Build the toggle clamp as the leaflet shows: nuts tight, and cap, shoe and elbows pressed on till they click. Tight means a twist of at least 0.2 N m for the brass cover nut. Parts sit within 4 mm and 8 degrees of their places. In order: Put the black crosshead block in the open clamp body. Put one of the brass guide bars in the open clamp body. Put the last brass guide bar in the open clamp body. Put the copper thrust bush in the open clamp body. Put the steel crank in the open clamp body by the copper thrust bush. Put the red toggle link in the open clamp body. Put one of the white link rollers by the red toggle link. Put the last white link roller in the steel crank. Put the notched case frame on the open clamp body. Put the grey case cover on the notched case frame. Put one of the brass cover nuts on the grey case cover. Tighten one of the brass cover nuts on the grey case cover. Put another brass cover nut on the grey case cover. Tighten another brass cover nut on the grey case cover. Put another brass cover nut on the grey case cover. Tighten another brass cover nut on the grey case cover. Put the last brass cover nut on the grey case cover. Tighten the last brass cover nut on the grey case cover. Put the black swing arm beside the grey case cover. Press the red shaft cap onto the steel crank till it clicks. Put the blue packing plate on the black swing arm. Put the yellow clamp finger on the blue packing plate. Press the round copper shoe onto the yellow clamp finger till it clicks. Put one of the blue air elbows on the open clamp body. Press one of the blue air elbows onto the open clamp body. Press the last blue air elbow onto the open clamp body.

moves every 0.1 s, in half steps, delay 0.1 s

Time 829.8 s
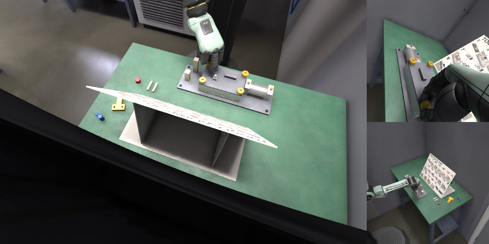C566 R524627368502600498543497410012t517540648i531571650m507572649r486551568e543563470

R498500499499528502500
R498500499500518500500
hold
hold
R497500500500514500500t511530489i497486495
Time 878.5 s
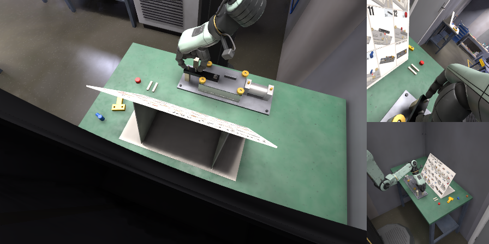C566 R508624359503600505404501527026t521526649i520588651m508554576r486551568e538562438

R500496500t500499500m500500507r500499506
R500492500t500499500m500500503r500499505
R497488500m500501502r500499503
R496482502t500497500i500503500m500500502
R493480502t500493500i500506500
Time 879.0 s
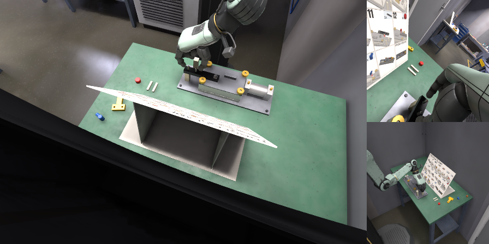C566 R508622358503600505404501527028t520524649i519589650m508552588r486549578e538562438

R487480500t500497500i500503500m500500501
R478482499500496500500t500496500i500504500
R467486500499492502500t500494500i500506500
R453496500499488502500t500491500i500509500
R441504499498482503500t500489500i500510500
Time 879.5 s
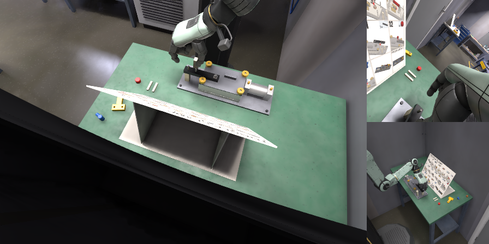C566 R504617359503600505403501525036t520518649i519594650m508552589r486548579e537562439

R435508497496480505500t500489500i500511500
R434512498495480504500t500489500i500511500
R434514501496478502500t500490500i500510500
R433512500495478504500
R431512499495478504500
